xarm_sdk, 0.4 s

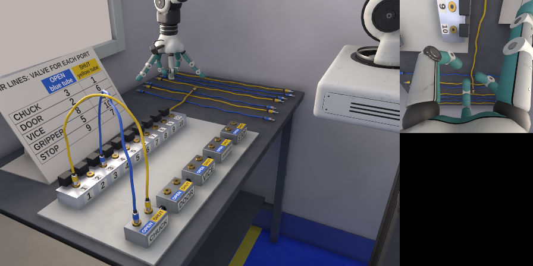R 714 -99 1025, 2 2 -100, 63 -78 0, 36, tips 0 -26 132, 109 -35 133, 15 21 132, -15 21 133, -109 -35 133. Base. Camera 54 900 1442, 42 -77 -47, -88 -47 -1
arm.set_servo_cartesian([714.1, -98.8, 1025.2, -179.9, -1.4, 39.1])
arm.set_gripper_position(195)
arm.move_thumb(0.0, -26.2, 132.4)
arm.move_index(109.2, -35.2, 132.6)
arm.move_middle(15.5, 21.0, 132.4)
arm.move_ring(-15.3, 21.2, 132.8)
arm.move_little(-109.0, -35.2, 132.8)
base.move(0.0, 0.0, 0.0)

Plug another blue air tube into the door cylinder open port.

arm.set_servo_cartesian([742.0, -160.7, 953.4, -180.0, -0.3, 73.3])
arm.set_gripper_position(193)
arm.move_thumb(0.0, -25.4, 132.3)
arm.move_index(112.9, -36.4, 128.8)
arm.move_middle(15.6, 21.0, 132.3)
arm.move_ring(-14.9, 21.5, 132.8)
arm.move_little(-112.7, -36.4, 129.0)
base.move(0.0, 0.1, 0.0)
